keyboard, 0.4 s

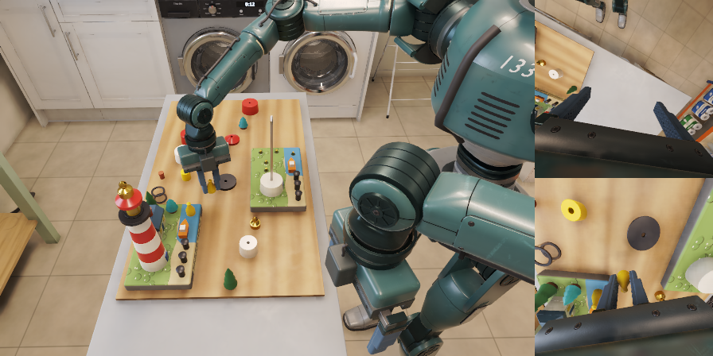R -146 675 625, 6 99 -13, 93 -1 37, 21. L 107 446 218, 0 100 0, 27 0 -96, 110. Base. Camera 1595, -1 72 69, 100 1 0

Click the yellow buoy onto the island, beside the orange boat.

R> d51 r6 w37 x21
